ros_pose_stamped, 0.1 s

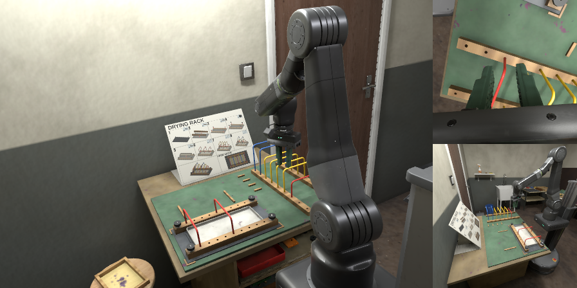R 456 -120 198, 0 1 -100, 91 41 0, 26. Base. Camera -362 469 690, 86 -35 -37, -41 -91 -10
pose: {position: {x: 0.4561, y: -0.1198, z: 0.1976}, orientation: {x: -0.544, y: -0.839, z: -0.003, w: 0.004}}
gripper: {position: 0.0256}
base: {forward: 0.0000, left: 0.0000, turn_left: 0.000}

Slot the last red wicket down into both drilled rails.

pose: {position: {x: 0.4664, y: -0.1701, z: 0.1745}, orientation: {x: -0.649, y: -0.761, z: 0.000, w: -0.001}}
base: {forward: 0.0001, left: 0.0000, turn_left: 0.000}
